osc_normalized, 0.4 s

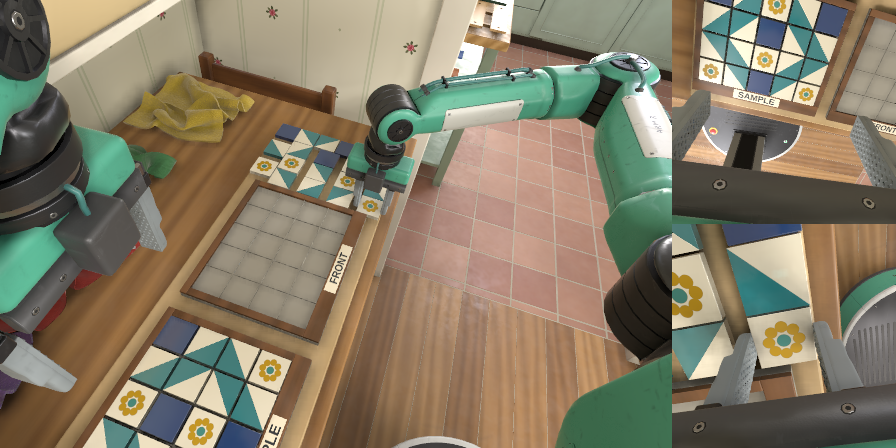R 405 -506 870, -1 0 -100, -100 8 1, 45. L 577 -82 1154, 0 0 -100, 0 -100 0, 110. Base. Camera 399 15 1435, 8 -62 -78, -96 -25 9

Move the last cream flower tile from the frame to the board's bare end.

[-0.006, 0.000, -0.002, 0.007, 0.006, -0.002, -0.04, 0.000, 0.000, 0.000, 0.000, 0.000, 0.000, -1.00, 0.000, 0.000, 0.000]
